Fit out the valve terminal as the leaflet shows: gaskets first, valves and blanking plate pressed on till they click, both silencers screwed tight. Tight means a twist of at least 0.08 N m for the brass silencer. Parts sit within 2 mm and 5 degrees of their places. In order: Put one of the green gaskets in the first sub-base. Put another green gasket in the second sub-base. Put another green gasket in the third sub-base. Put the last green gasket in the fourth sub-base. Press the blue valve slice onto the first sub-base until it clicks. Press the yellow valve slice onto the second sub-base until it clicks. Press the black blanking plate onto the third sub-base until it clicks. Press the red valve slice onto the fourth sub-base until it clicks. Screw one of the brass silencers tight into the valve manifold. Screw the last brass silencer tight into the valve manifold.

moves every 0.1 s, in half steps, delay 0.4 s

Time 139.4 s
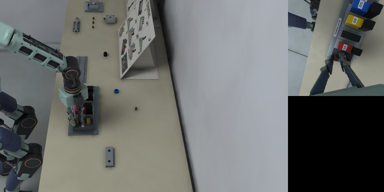C546 R449773478500600499579501561024e381650466

hold
hold
R500500500500526500500
R500502500500568500500
R500502500500598500500e512480529
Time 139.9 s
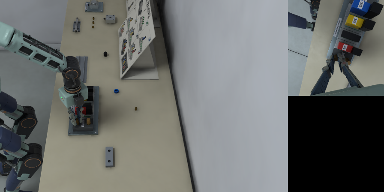C546 R449773478500600499579501562014e381650467

R500502500500608500500
R500502500500608500500
R500502500500606500500
R500502500498608500500
R500502500498608502500e514488535
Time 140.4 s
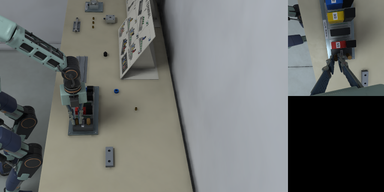C546 R449773478500600499599500512014e382647470

R500504500500610502500
R498504500500606500500
R498504500498606500500
R498504500498610500500
R498504498500610500500
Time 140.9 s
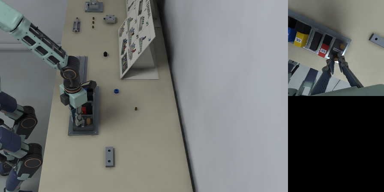C546 R449773478500600499554499416014e387641482

R498504498500606502500e516496529
R498504498498608502500
R498504498498608500500
R498504498498608500500
R498504498498608502500e516500529
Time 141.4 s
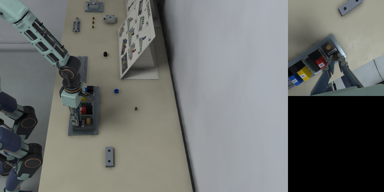C546 R449773478500600499459499409014e391639492

R498504498498608502500
R498504498498608500500
R498504498498608500500
R498504498498608500500
R498504498498608500500
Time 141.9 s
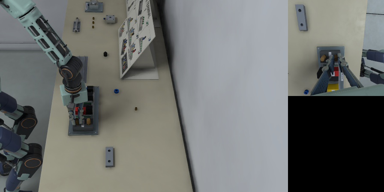C546 R449773479500600499401499488014e395638501

R498504496498608500500e514506527
R498504496498608500500
R498504496498608500500
R498504496498610500500
R498506496498608500500
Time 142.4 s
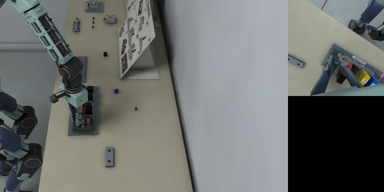C546 R449773479499600499437500578014e398639509

R498504496498584500500
R498504496498540502500
hold
R498504496498500500500
hold
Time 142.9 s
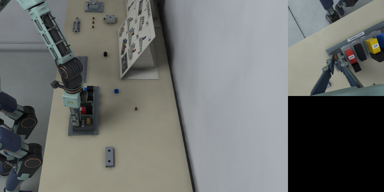C546 R449773479500600500526500597014e402640518

hold
R498504496498498502514
R498504496498498502509
hold
hold
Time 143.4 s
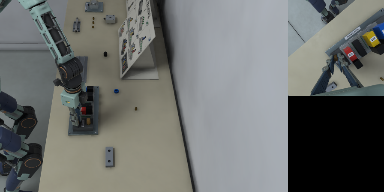C546 R449773479500600500531500595014e402641518

R500502502500474500500
R500502502500432500500
R500500500502402500500e486490463
R500498500502394500500
R500500500500392500500
